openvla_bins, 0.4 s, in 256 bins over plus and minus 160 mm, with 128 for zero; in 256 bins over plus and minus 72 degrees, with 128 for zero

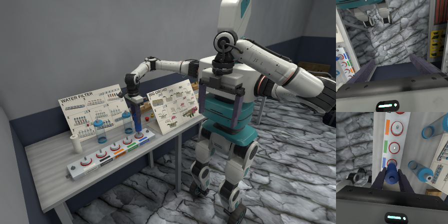R -194 48 1093, 3 88 48, -66 -34 66, 41. L 179 16 651, 2 88 48, 66 34 -66, 128. Base. Camera 1516, -2 -88 -48

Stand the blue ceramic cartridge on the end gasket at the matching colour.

128 130 130 128 128 128 70 128 128 128 128 128 128 255 128 128 128
